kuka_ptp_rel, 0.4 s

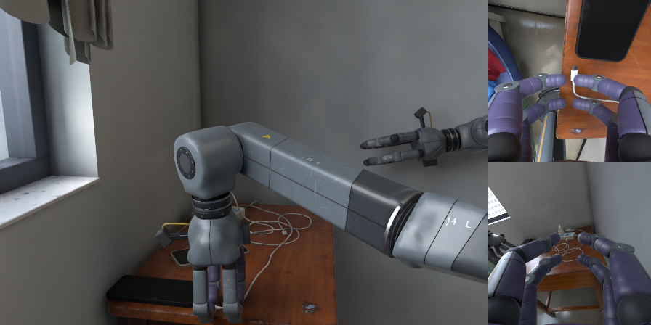R joints -10 54 -31 129 57 -7 85, 564 -48 925, 62 76 -18, 71 -65 -27, 29, tips 22 -25 176, 22 24 176, -22 24 176, -22 -24 176. L joints -21 25 21 115 38 -100 135, 404 491 748, 3 -12 -99, 77 -63 10, 10, tips 22 15 156, 22 -15 156, -22 -15 156, -22 15 156. Torso joints 664. Camera -128 812 1132, 81 -55 -21, -56 -83 0

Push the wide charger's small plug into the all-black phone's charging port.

R: GRIP(29.9)
L: PTP_REL {A1 0.44, A2 -0.35, A3 0.13, A4 -0.29, A5 0.99, A6 0.55, A7 -1.14}
L: GRIP(11.1)
